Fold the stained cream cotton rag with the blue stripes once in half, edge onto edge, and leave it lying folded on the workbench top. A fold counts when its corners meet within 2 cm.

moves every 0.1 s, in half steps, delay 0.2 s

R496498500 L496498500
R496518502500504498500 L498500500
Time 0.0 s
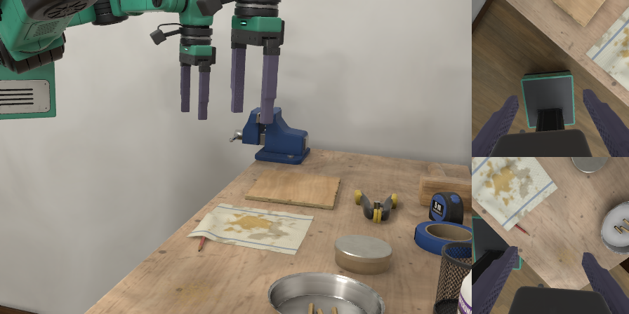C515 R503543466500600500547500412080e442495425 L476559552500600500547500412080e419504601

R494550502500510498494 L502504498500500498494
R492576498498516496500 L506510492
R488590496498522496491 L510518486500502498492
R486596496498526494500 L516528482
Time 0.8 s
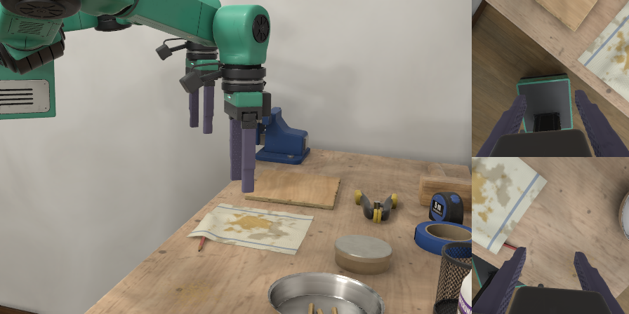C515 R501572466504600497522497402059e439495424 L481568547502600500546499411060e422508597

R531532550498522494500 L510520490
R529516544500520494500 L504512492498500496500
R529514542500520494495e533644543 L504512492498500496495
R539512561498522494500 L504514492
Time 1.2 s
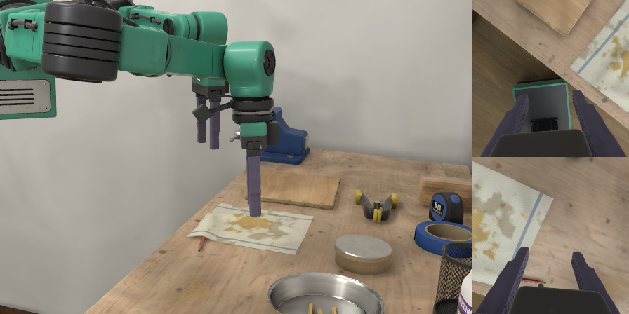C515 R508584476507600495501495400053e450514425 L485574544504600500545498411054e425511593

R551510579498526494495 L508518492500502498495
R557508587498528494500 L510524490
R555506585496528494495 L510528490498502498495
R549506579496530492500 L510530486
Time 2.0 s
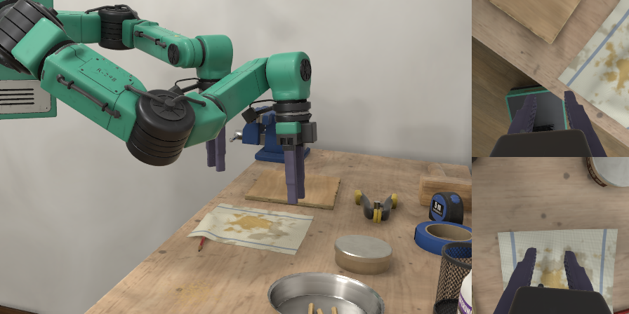C515 R529589507511599487458493410034e468547463 L490585539507600499544496410034e428517587

R531536546500524492500 L510550488
R525536536500516494500 L506544490498500498500
R518530524500508496500 L502534494
R510516512 L500516498
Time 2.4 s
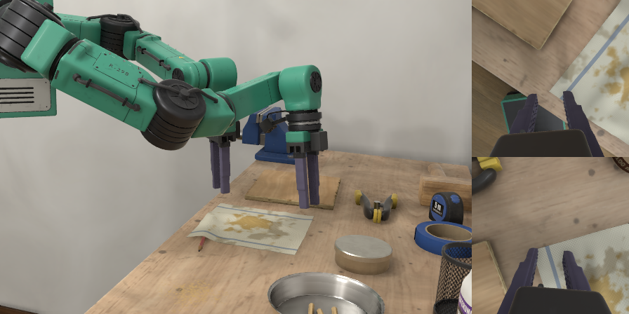C515 R537596518512598483439494421030e471545480 L492597536507600498543495410031e429522582

L498502498500500498497
hold
L496498502500500498497
hold
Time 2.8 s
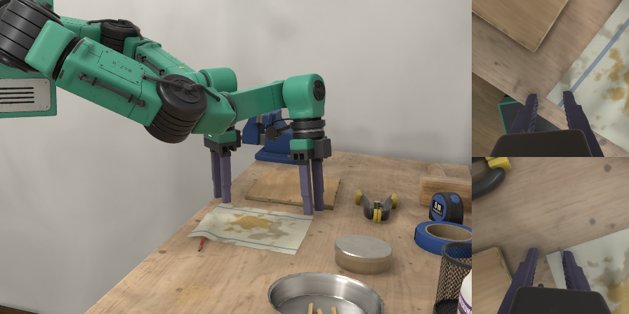C515 R539600521513598483438494422030e471544487 L493600535508600498542495410030e429525580

hold
hold
R496498500500502500500
hold
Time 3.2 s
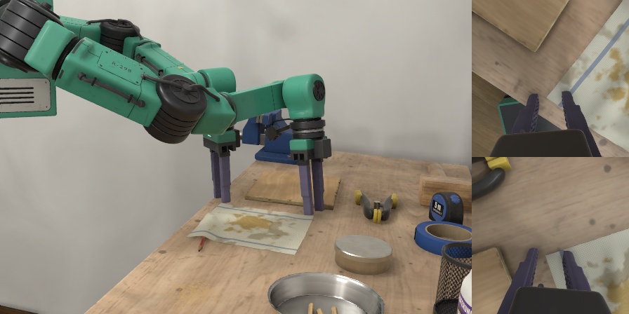C515 R539600521513598483438495422030e471544487 L493600535509600498542494410028e429525581

hold
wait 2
R494496500
R492494500 L494496502
R494496500
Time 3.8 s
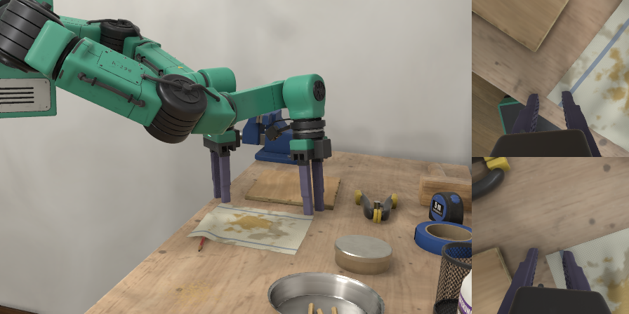C515 R539600521513598483437495423030e471544487 L493600535509600498542494410028e429525581

hold
hold
L498500500
R498508500 L500508500500500502500
R500520500 L500514502
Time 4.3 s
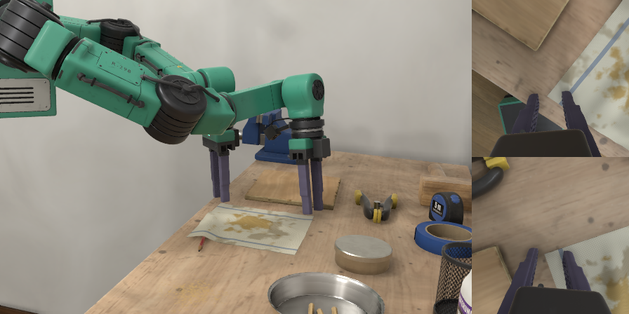C515 R539600521513598483437495423030e471544486 L493600536509600498542494410028e429524582

R500520500 L498508502502502500500
R498512500
R498510500 L498500502500500500500
R498506500 L502502502
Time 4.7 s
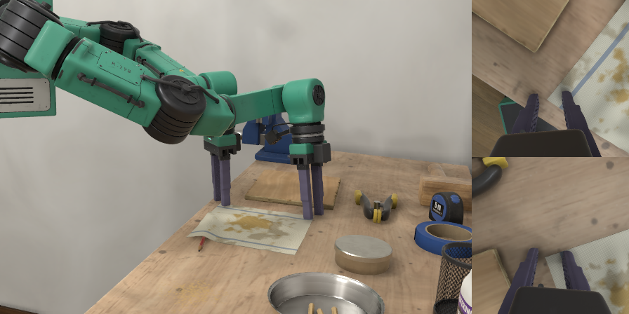C515 R539602521513598483437495423030e471545487 L493602535508600499542495409028e429526580

L502504502
R496506500500500500500 L500504500
L500504498
R494504498500500500489 L502504496500500500491
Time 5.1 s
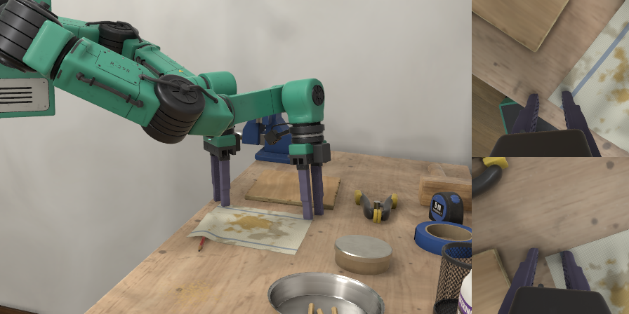C515 R539602521513598483437495423030e471545487 L493602536508600499542495409028e429526580

R490504494 L504504492
R488504490498498502481 L506504488498500498481
R490504488 L504502488
R492504490500500502495 L502502490500500500495
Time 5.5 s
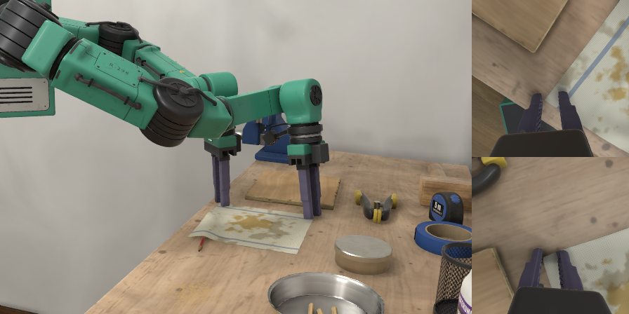C515 R539602520514598484437496423019e470546485 L493602535508600499542496409020e430526578

R492504490 L502504492
R494506492 L500504494
hold
hold
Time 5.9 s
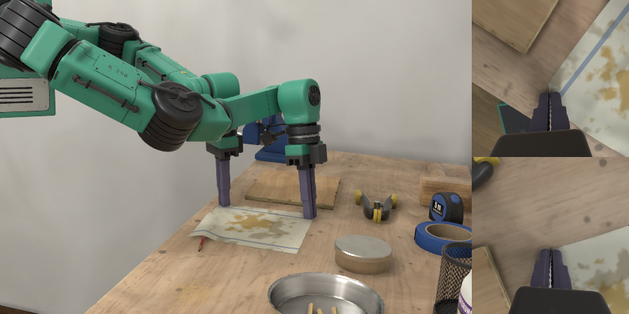C515 R537602519514598484437496422002e470547483 L494602533508600499542495409002e430526576

R496494496502498500500 L498492498500508498500
R496482494504496500500 L496478496502516494500
R498468492506494500500 L494464496506522492500
R496458492508492500500 L490456494508526490500
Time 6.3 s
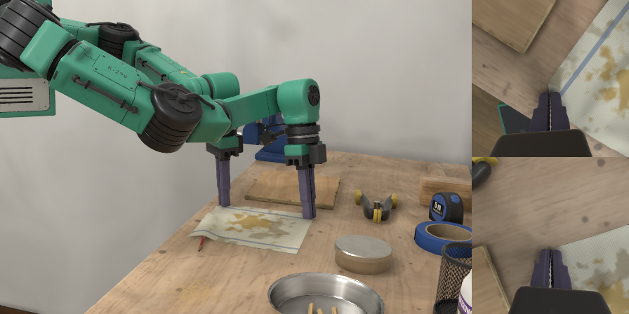C515 R537602518514598484438496422002e470548481 L494602532508600498540495408002e430526576

R492454488510492498500 L488452488508530488500
R492454482512492498500 L486452482508532488500
R492458476512490500500 L488456476508534488500
R490462470512490500500 L488460468508534488500
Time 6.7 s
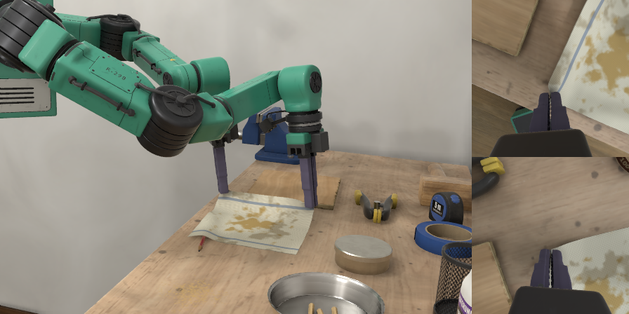C515 R537595516515598490442500419002e470547475 L494594531515599501524498403001e430521580

R487468464512492500500 L487466464508534488500
R485472460512492500500 L483470460508534488500
R485478458512490500500 L483476456508534488500e502478486
R485484458510490500500 L483484454508534490500e502484484
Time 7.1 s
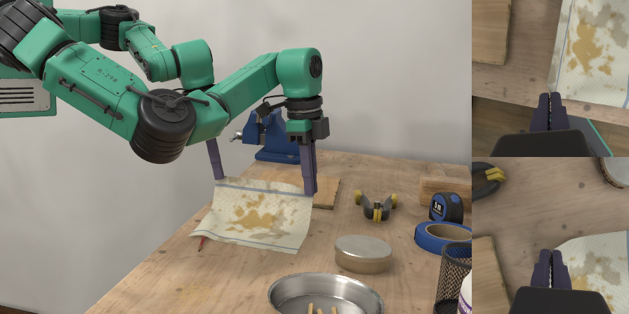C515 R535586510516599500448509415002e468547465 L491585525525597502498503400001e430516581

R485490458510490500500 L483490454508532490500e502494484
R485496458510492498500 L485496456506532488500e504496480
R485500464510492498500 L487502462506528490500
R486500472508494500500e483490464 L486502470504522492500
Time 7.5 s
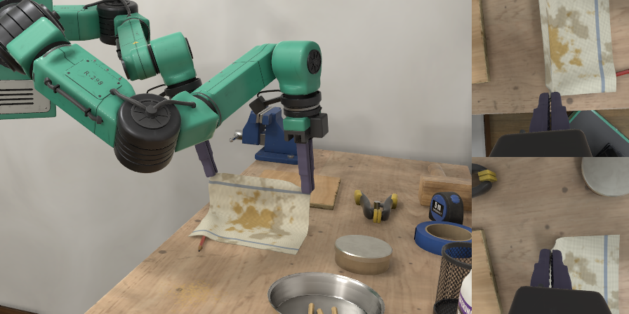C515 R532582501516598510454517413002e464548453 L488581515533594501473511404001e430513577

R492500484 L490500484502512496500
L496500496500504498500
hold
hold
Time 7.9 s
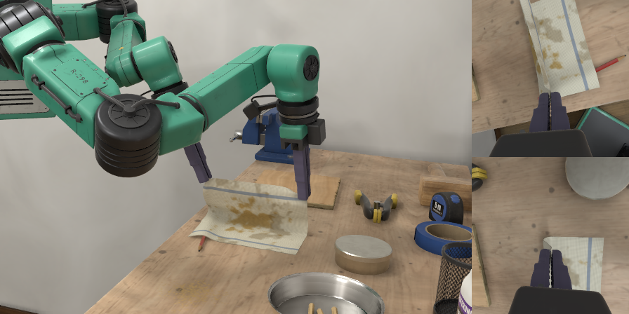C515 R530583493516597518459523412002e460546445 L485581507540592498456517412001e431513575

L496498502
hold
hold
R498500500
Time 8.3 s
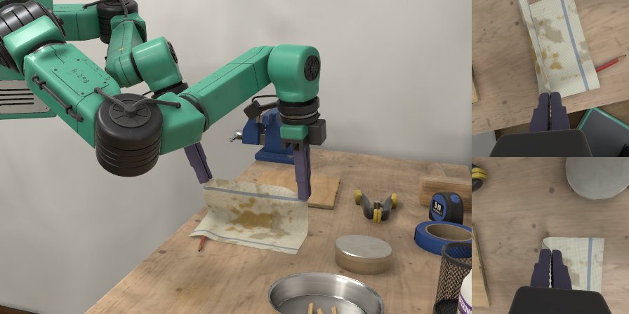C515 R530583493515597517458522412002e460546445 L486581507540592498455517412001e431513575

R498500500
hold
hold
R494502492504496500500 L494502490502508498500
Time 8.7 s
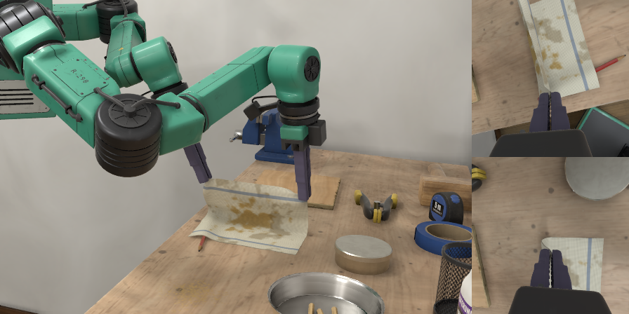C515 R530583493515597518458522412002e460547445 L486581507540592498455517412001e431513575

R492506482506494500500 L492508480504516494500
R490510476508494498500 L490514474506520492500
R492512474508494498500 L488516470506524490500
R490518472508492500500 L488520470506528488500
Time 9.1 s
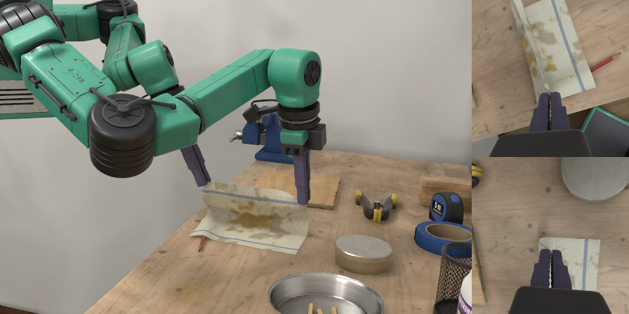C515 R529584490515597521461525412002e459546443 L485583504542591496449520416001e431513574

R490522474510492500500 L490526472506530488500
R490526476510492498500 L490532474508530490500
R490530476510492498500 L490534476508530490500e502524488
R490532480510492500500 L490532480506528490500e500534496
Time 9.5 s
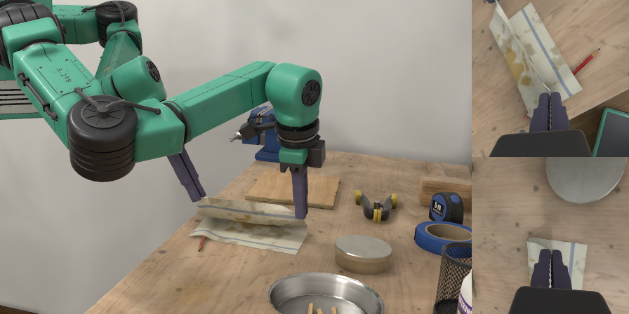C515 R528588485514595528465531412002e453546437 L483587498548588492436528428001e431515571

R490532484508494500500 L490530484504524490500e498540504
R492528488506496498500 L492528490504518492500e498538498
R494522492504496498500 L494522492504516494500e498528498
R496516492504496500500 L494516492502514496500e498520500
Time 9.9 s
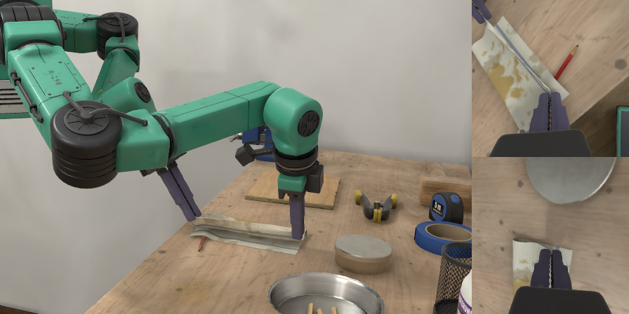C515 R527596480513593536471538412002e449548434 L482595493552584486425537444001e431521570

R496512494 L496512494500508498500e498518500
L498504498500504498500e498512500
R498500500
R496498502 L496498502
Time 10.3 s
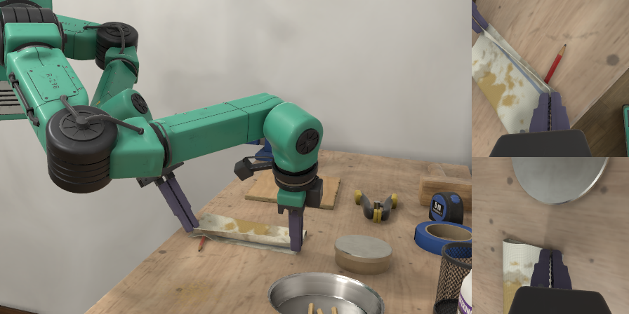C515 R526600478512591539473541413002e447549434 L481599491553583483421540453001e431527570

hold
hold
R498498500
R498498500498498500510 L496498500500500502510
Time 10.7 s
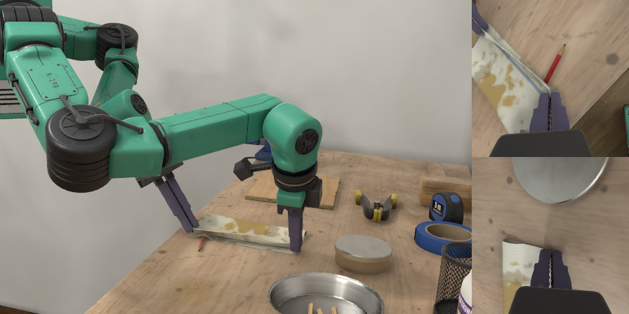C515 R526600479512591539473541413002e447549434 L481599491553583483421541453001e431527570

R496498498486498504500 L494500498492500514500
R494498494472500508514 L492498496486500526509
R494500496466500509500 L494496496482500530500
R496500498466500509504 L496496496480500530504
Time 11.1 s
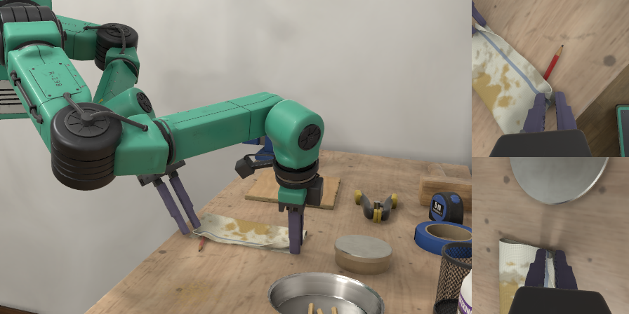C515 R526600478510594532473533410016e449548434 L481600490547586479419533452016e431527571

R498502498466500509500 L498494496482500530500
R496502496468500510500 L496492494484500528500
R492498488480500506500 L486498490488500518500
R488498476 L474504486
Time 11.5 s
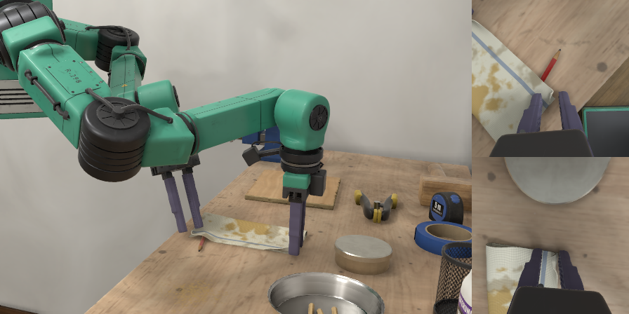C515 R526601477502600506471506404020e456547440 L480599489526591467414506449020e430528573

R486498468 L468506484
R486494470500500500510 L470502484502500500510e502496492
R490480478500500498500 L476486488502500500500
R492462484500500498523 L482464494502500498520
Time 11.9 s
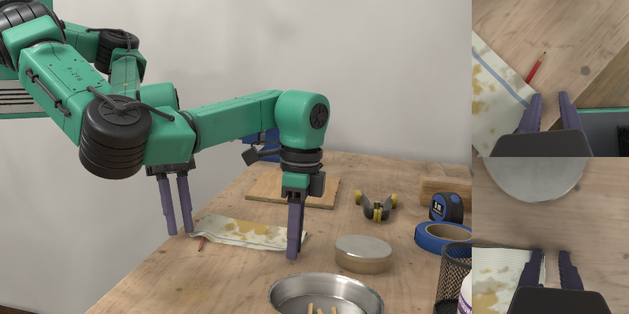C515 R524601472500600500471500404020e456546440 L476600486522591464414500449020e430530574

R490446488500500498500 L478446502504498496500
R486436490500500496515 L472438508506498496515
R482432496500500494500 L468436518506498496500
R482434504500500494510e494470482 L468438526506498496510
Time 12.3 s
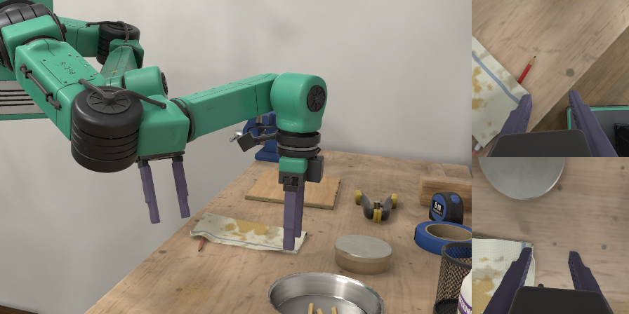C515 R523592468502600500471501404058e455542435 L471591485524591466415503448059e431526574

R484444508500500496500e498462484 L472448528506500496500
R488456508500500498500e498460484 L478460524506500496500
R492476504 L488478514
hold
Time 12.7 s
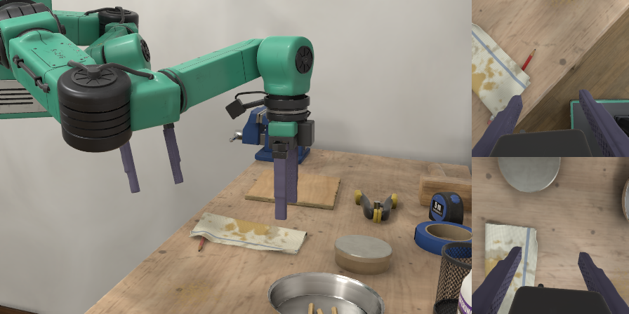C515 R520580468506600500471502404070e453535431 L466580490527592470415507448070e430518579

hold
hold
L496498502
hold
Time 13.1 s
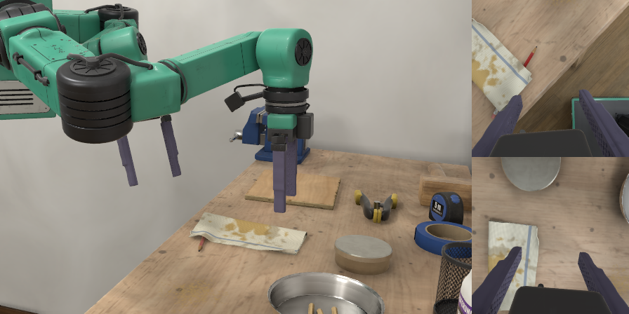C515 R519577469506600500471502404070e453532430 L464577491528592472415509447070e430517581

hold
hold
R496498500
hold
hold
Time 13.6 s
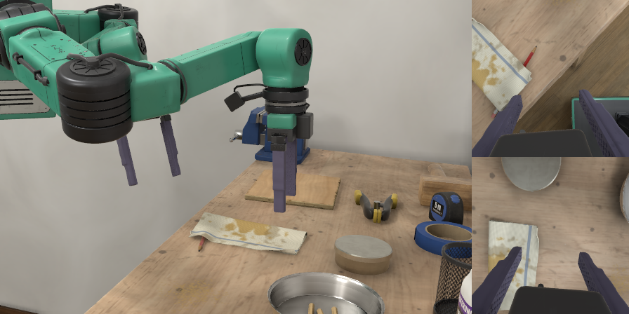C515 R519577469506600500471502404070e453532430 L464577491527592472415509447070e430517581

hold
hold
hold
hold
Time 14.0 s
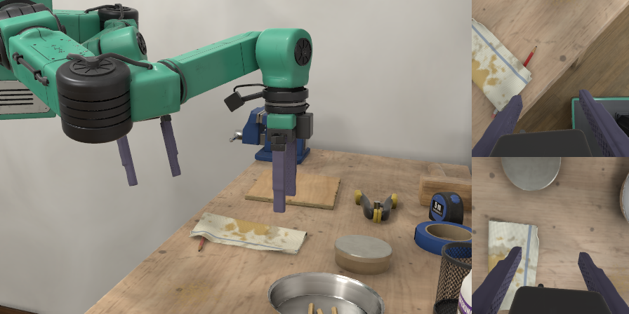C515 R519577469506600500471502404070e453532430 L464577491527592472415509447070e430517581

hold
hold
hold
hold
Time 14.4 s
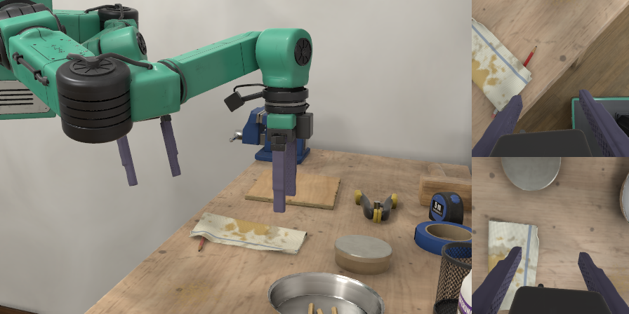C515 R519577469506600500471502404070e453532430 L464577491527592472415509447070e430517581

done
